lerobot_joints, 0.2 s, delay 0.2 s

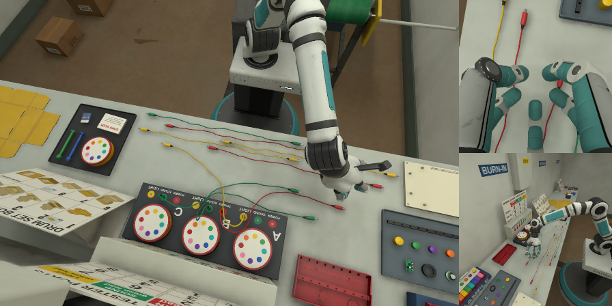R joints -23 24 90 36 64 52, 546 368 126, -11 50 -86, 69 -58 -43, 36, tips 0 -26 146, 25 -8 147, 15 21 146, -16 21 147, -25 -8 147. Torso joints 496. Base. Camera 808 116 819, -37 -15 -92, -24 97 -6
{"j1.pos": -22.8, "j2.pos": 24.5, "j3.pos": 89.6, "j4.pos": 35.6, "j5.pos": 64.3, "j6.pos": 51.8, "grip.pos": 23, "thumb_x.pos": 0.0, "thumb_y.pos": -26.2, "thumb_z.pos": 146.3, "index_x.pos": 25.0, "index_y.pos": -8.1, "index_z.pos": 146.6, "middle_x.pos": 15.1, "middle_y.pos": 21.0, "middle_z.pos": 146.2, "ring_x.pos": -15.7, "ring_y.pos": 21.1, "ring_z.pos": 146.8, "little_x.pos": -24.9, "little_y.pos": -8.5, "little_z.pos": 146.7, "t1.pos": 496.2, "forward.pos": 0.0, "left.pos": 0.0, "turn_left.pos": 0.0}

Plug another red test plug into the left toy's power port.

{"j1.pos": -28.4, "j2.pos": 25.2, "j3.pos": 92.7, "j4.pos": 45.7, "j5.pos": 56.3, "j6.pos": 69.3, "grip.pos": 23, "thumb_x.pos": 0.0, "thumb_y.pos": -26.9, "thumb_z.pos": 146.1, "index_x.pos": 25.6, "index_y.pos": -8.1, "index_z.pos": 146.6, "middle_x.pos": 15.0, "middle_y.pos": 21.0, "middle_z.pos": 146.3, "ring_x.pos": -15.7, "ring_y.pos": 21.0, "ring_z.pos": 146.8, "little_x.pos": -25.5, "little_y.pos": -9.1, "little_z.pos": 146.5, "t1.pos": 496.2, "forward.pos": 0.0, "left.pos": 0.1, "turn_left.pos": 0.0}
